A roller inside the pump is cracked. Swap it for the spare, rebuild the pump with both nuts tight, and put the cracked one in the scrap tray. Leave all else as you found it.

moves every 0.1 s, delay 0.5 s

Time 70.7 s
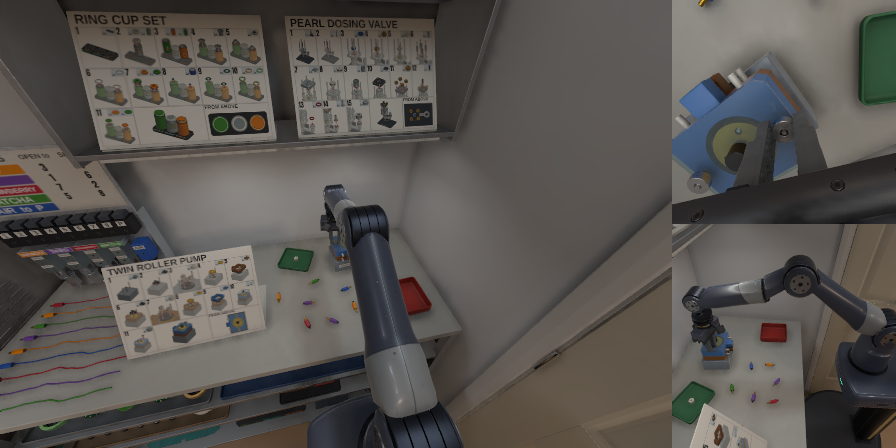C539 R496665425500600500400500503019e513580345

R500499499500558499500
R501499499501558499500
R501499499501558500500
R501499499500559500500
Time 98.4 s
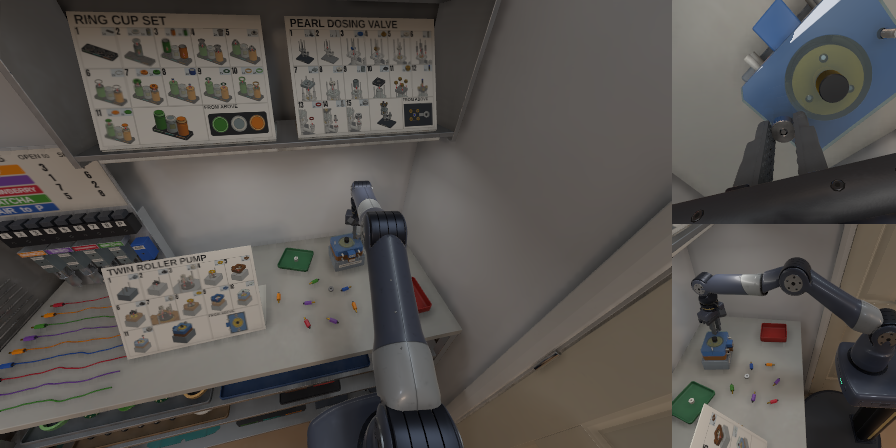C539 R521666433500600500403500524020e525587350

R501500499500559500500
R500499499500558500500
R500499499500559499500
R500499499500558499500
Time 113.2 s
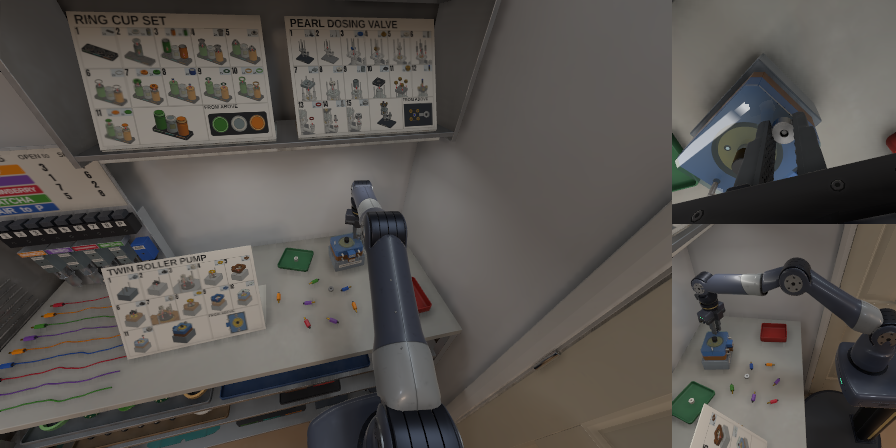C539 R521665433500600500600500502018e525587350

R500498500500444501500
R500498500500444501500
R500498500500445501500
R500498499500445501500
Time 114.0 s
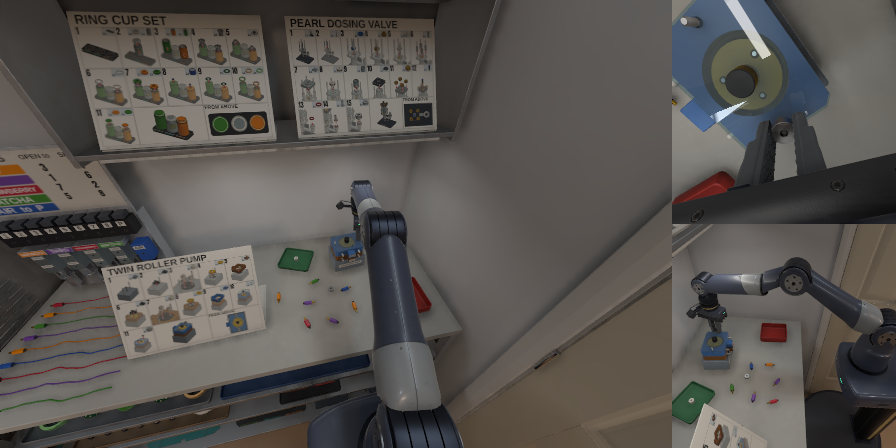C539 R521665433500600500485500599018e525587350

R500499500501469501500
R500499500500488500500
R500499500500498500500
hold
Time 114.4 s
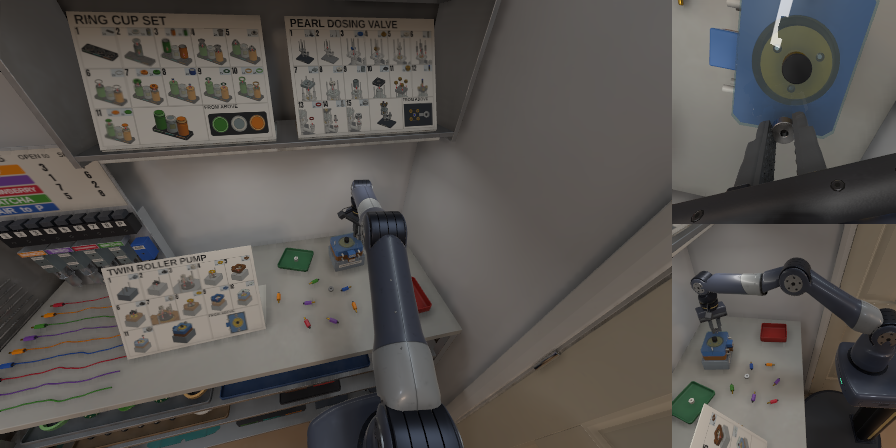C539 R521665433501600499416501554018e525587350

R500497500
R500488500
R500478498501503500500
R499474487501516500500
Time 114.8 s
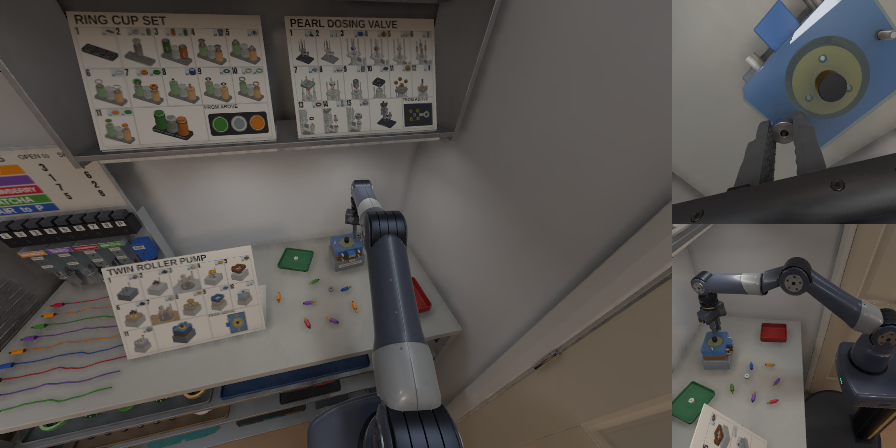C539 R521665433500600499402501518018e525587350

R498477474500531500500
R498486465500542500500
R498498461500549500500
R497508461500551500500
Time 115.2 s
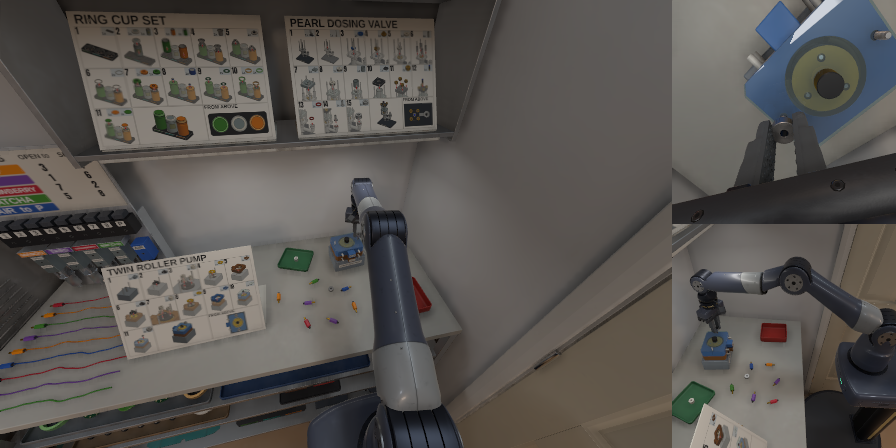C539 R521660432500600500402500519018e525585349

R497514463500552500500
R498518466500552500500
R498521467499552500500
R498523468499552500500
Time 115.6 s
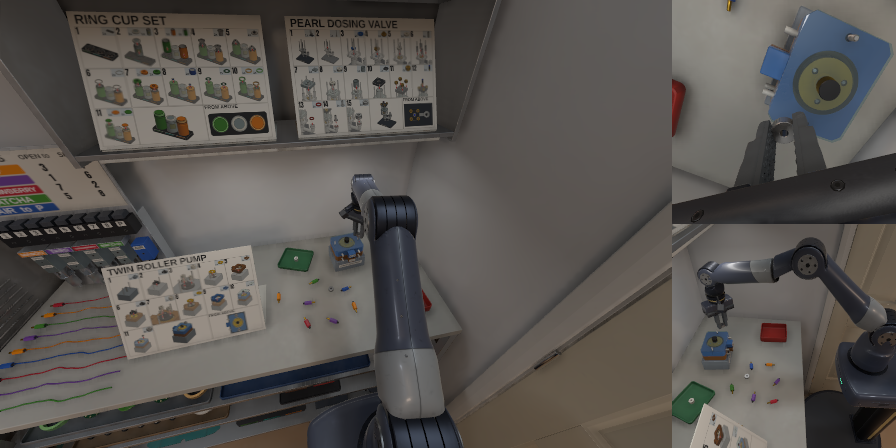C539 R520655419500600501430499571018e525568339

R498525468500553500500
R498526469500552499500
R498528469500552500500
R498529470500552500500
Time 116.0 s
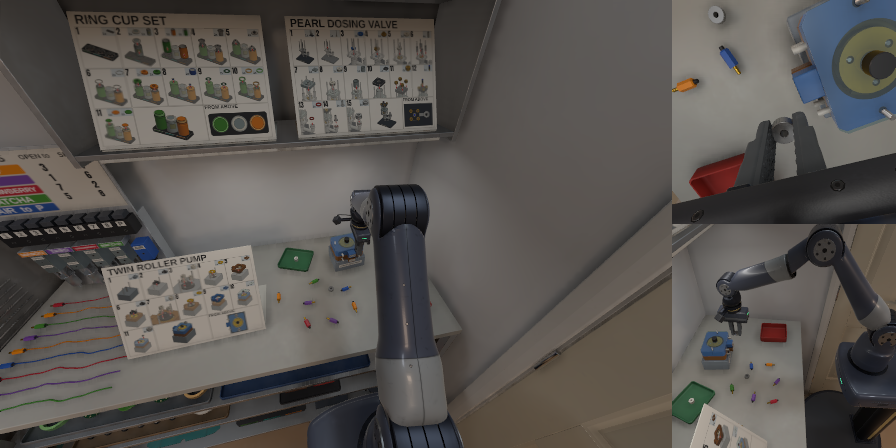C539 R519663404500600500502500600018e524560331

R499529472500548500500
R499529479500535500500
R500525489500519500500
R500515495500508500500
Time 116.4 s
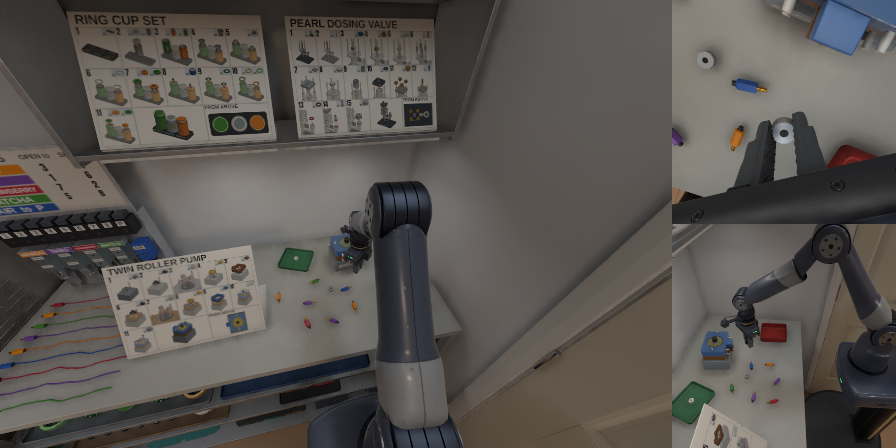C539 R517675391500600500573500568018e523557329

hold
hold
hold
R500509500
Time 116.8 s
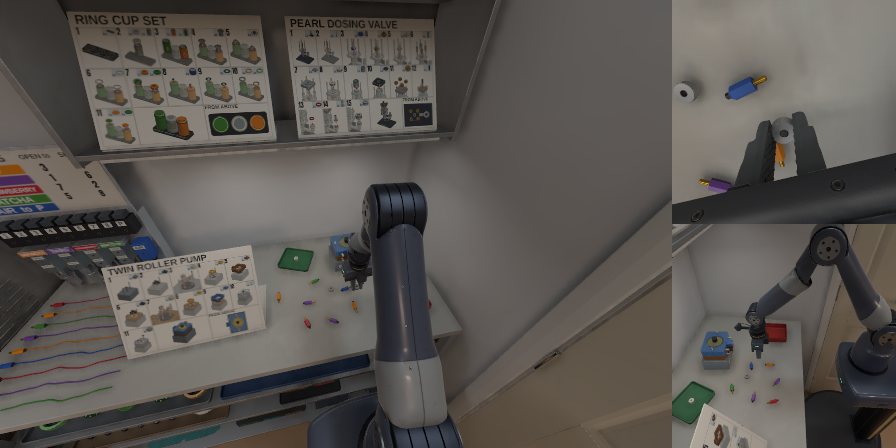C539 R517688382500600500598500521018e522560332

R500518500
R500517500
R501511499
R501505499
hold
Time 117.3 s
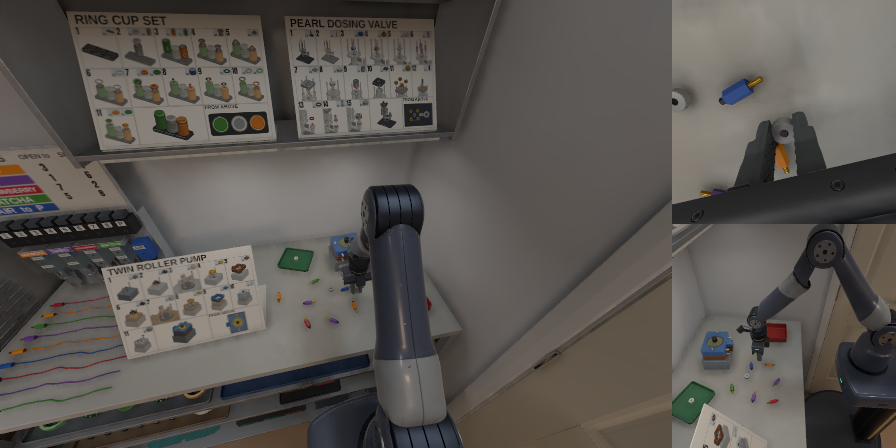C539 R517689382500600500598500520018e522562334

hold
R500499499
hold
hold
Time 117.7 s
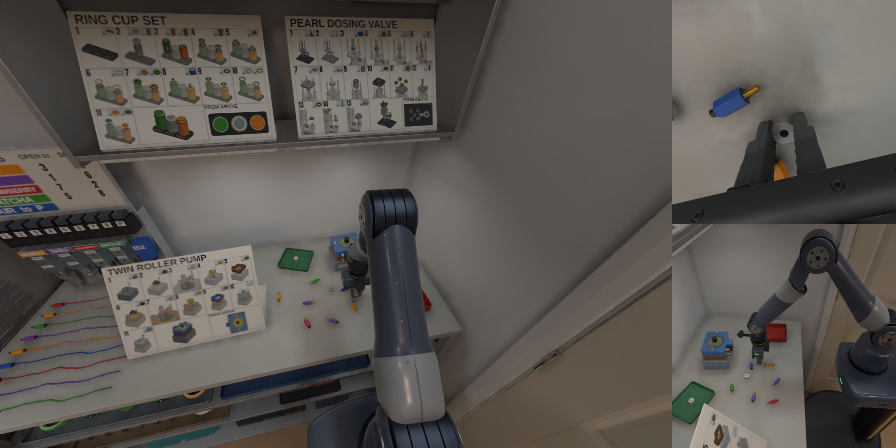C539 R517696382500600500598500520018e522565336

hold
R501500500500500500511
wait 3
R500492499
R500477499
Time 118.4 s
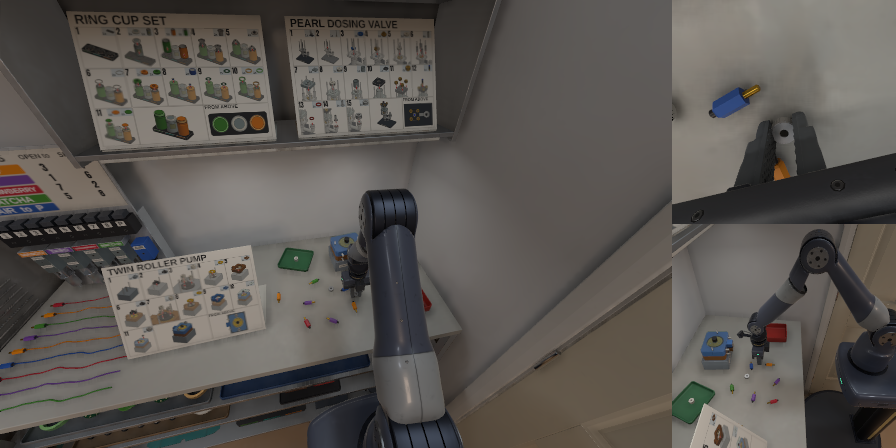C539 R517696382500600500598500520019e522565336

R500464505
R497457520500499500500
R494456534500497500500
R492459544500497500500
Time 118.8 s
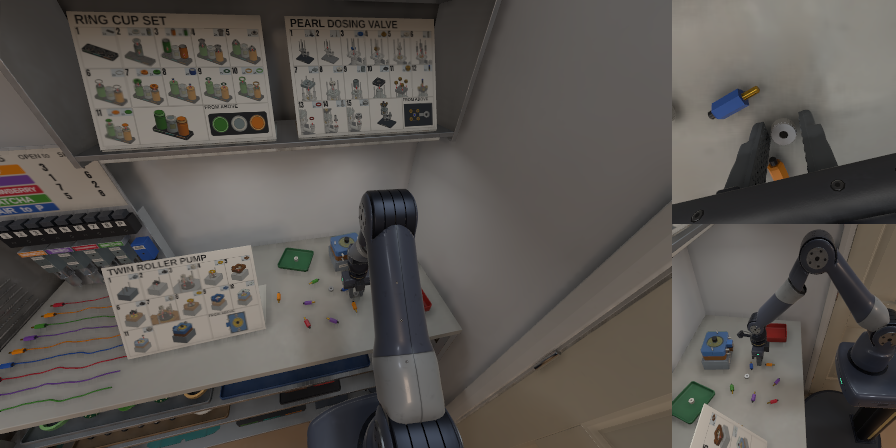C539 R517696382500600500598500520029e522565336

R492463549500497500500
R492465550500497500500
R492467551500497500500
R491471553500497500500
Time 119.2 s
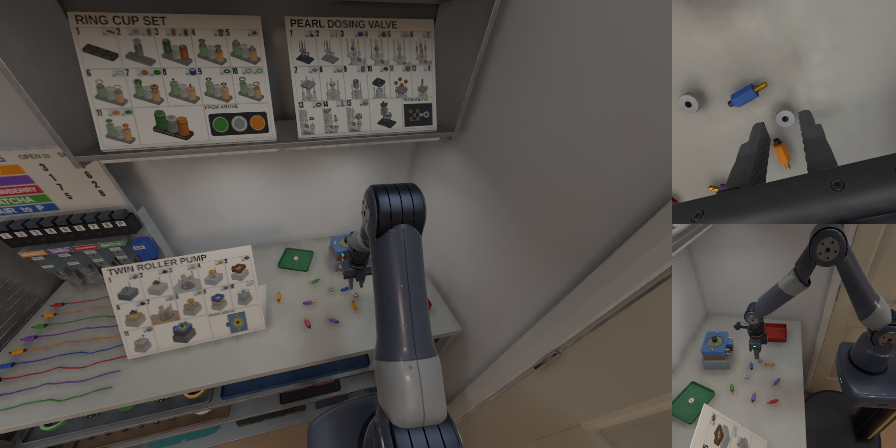C539 R516680388500600500598500521029e522558330

R492481548500497500500
R495499534
R497510520501499500500
R499508508
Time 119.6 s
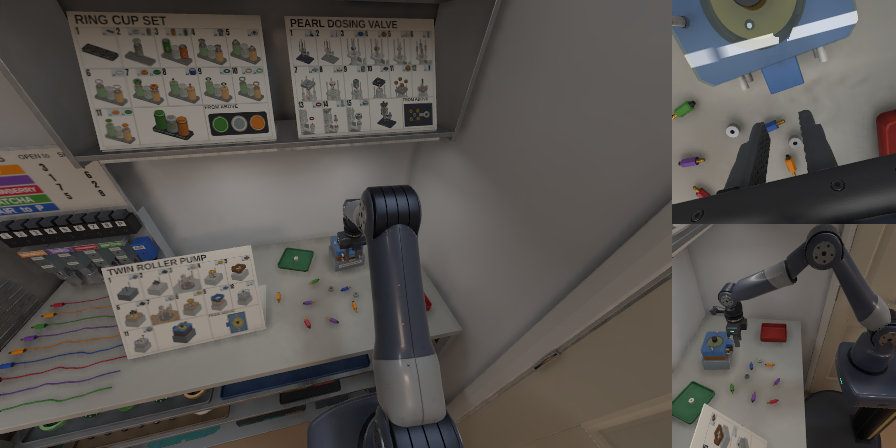C539 R512663409500600500597500526029e521565336

hold
R501500499
hold
hold
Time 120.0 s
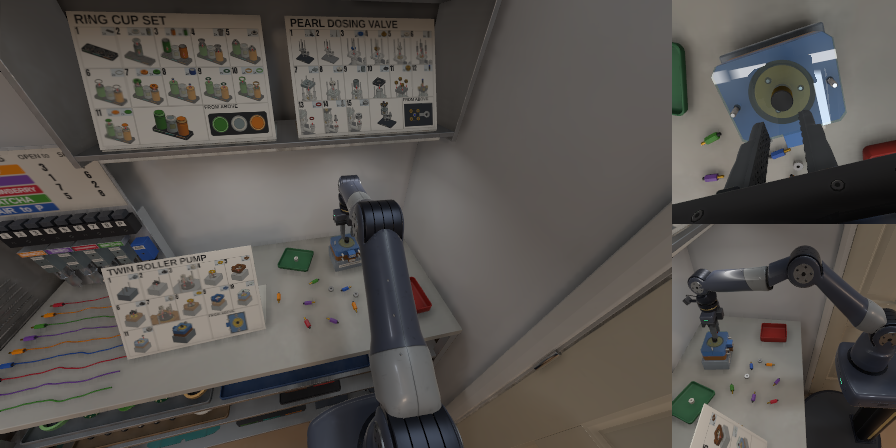C539 R509658427500600499596500529029e519580346

R501506500500500500503
R501512500
R501514500
R500512499
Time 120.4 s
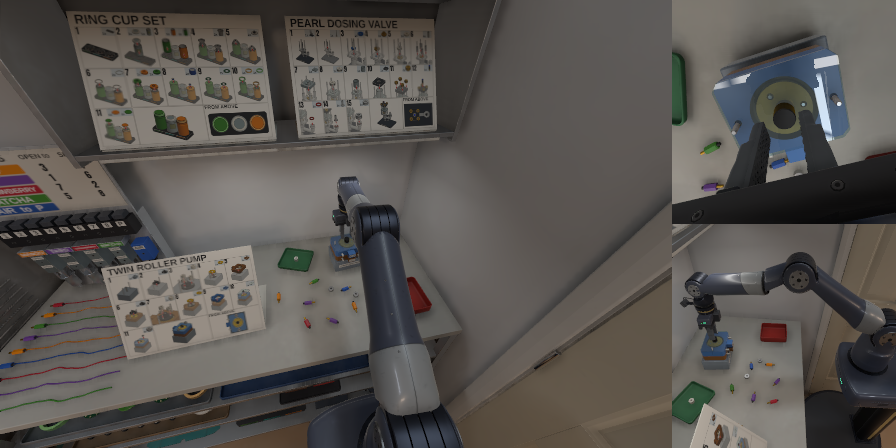C539 R509660428500600500596500530029e519581346

R500506499
hold
hold
R501499499500500500481
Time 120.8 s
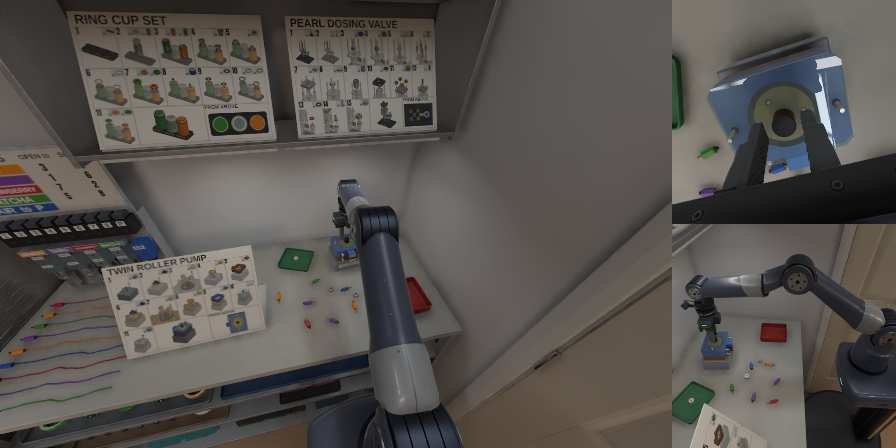C539 R509664429500600500596500530032e519583347

hold
hold
hold
hold
hold
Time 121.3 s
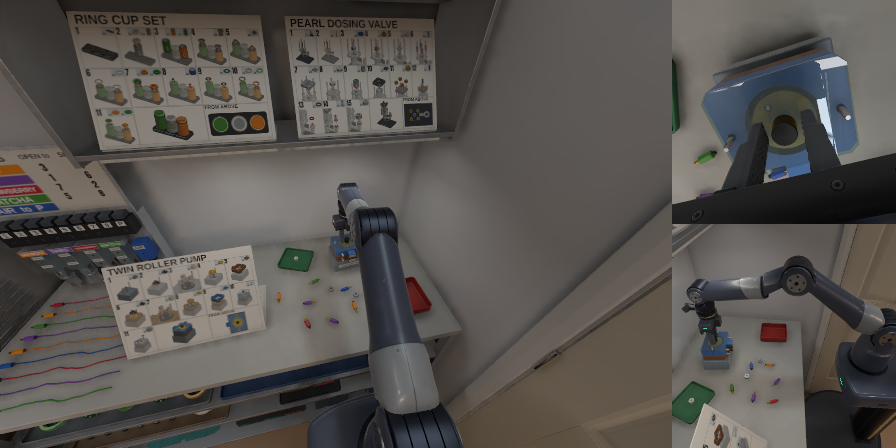C539 R509666429500600500596500530032e519583348

R500498499
R500490499500500501490
R502480499
R508473498
R516472495
R533480491
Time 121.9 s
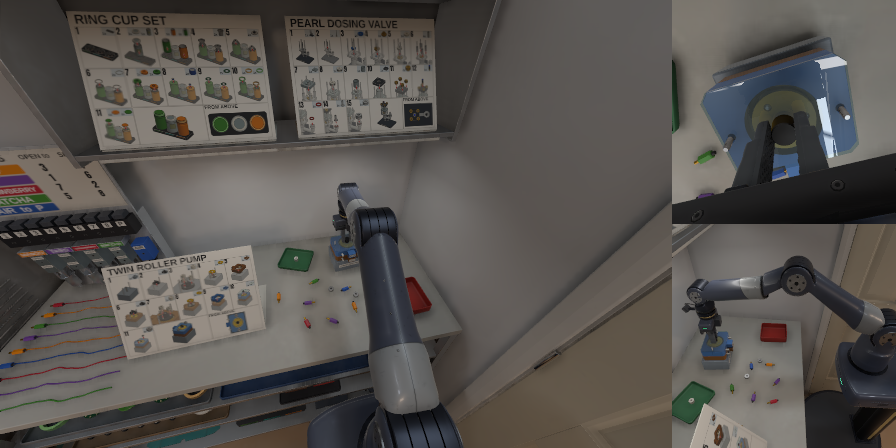C539 R509666429500600500596500530021e519583348

R548492487
R555499486
R555502486
R554508486
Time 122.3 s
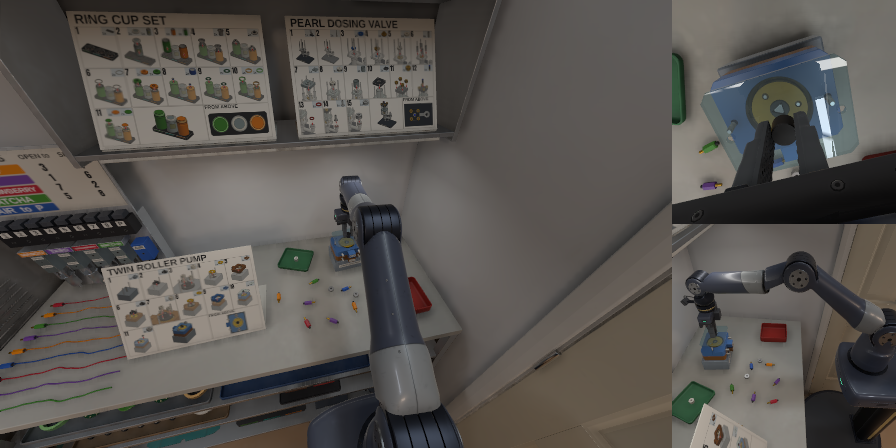C539 R512656428500600500596500530020e521579345

R550516487
R538531491
R524544494
R510551497
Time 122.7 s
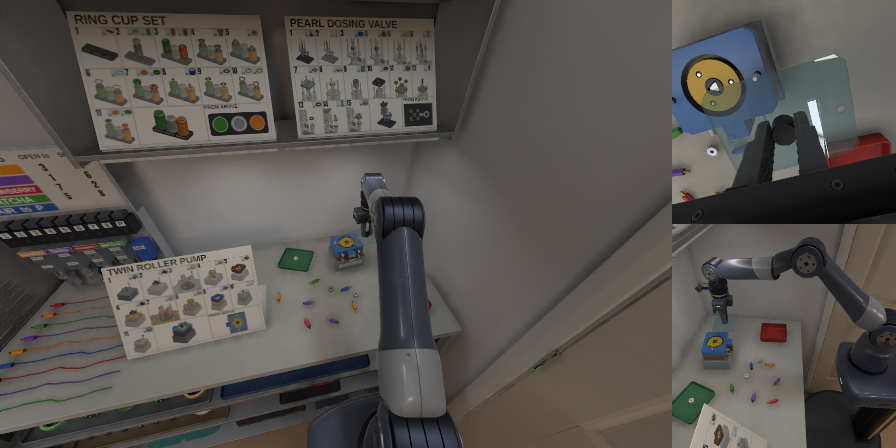C539 R535654423499600500596501530020e532571341

R503551498
R500541499
R500528499
R500513499
